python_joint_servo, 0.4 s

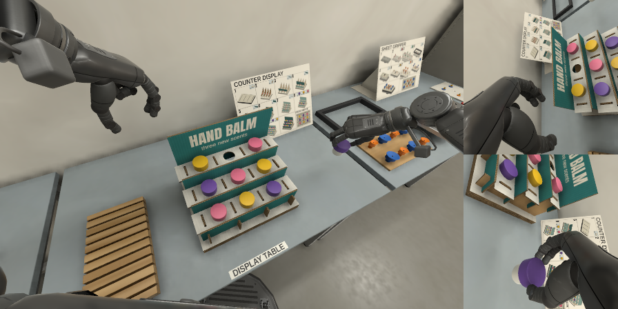R joints 67 63 -65 79 111 -64 -86, 531 -355 1033, 37 -3 -93, 8 100 0, 42, tips 15 18 124, 24 75 125, 6 75 125, -10 42 56, -22 42 51. L joints 105 61 -59 131 95 -97 33, 331 207 1265, 8 19 -98, -83 56 4, 57, tips 15 -11 124, 24 -83 125, 6 -83 125, -10 -41 66, -21 -40 60. Torso joints 384. Base. Head 4 49. Camera 70 4 1473, 66 4 -75, 7 -100 0
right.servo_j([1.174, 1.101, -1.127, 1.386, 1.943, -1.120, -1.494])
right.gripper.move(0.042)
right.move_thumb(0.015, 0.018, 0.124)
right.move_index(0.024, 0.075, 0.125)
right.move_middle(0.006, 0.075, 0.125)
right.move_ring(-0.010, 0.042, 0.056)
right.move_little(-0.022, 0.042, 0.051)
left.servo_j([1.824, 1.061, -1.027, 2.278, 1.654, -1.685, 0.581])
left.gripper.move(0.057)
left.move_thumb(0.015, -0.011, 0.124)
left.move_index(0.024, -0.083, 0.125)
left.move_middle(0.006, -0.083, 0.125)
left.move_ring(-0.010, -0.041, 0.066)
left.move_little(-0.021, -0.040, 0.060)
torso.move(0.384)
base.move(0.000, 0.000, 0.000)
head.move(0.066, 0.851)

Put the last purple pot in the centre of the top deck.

right.servo_j([1.306, 0.941, -1.114, 1.459, 1.926, -1.317, -1.345])
right.gripper.move(0.027)
right.move_thumb(0.015, 0.030, 0.122)
right.move_index(0.023, 0.068, 0.124)
right.move_middle(0.006, 0.069, 0.123)
right.move_ring(-0.011, 0.042, 0.057)
right.move_little(-0.021, 0.042, 0.051)
left.move_index(0.024, -0.082, 0.125)
left.move_middle(0.006, -0.082, 0.125)
left.move_ring(-0.010, -0.041, 0.065)
left.move_little(-0.021, -0.040, 0.059)
head.move(0.068, 0.851)
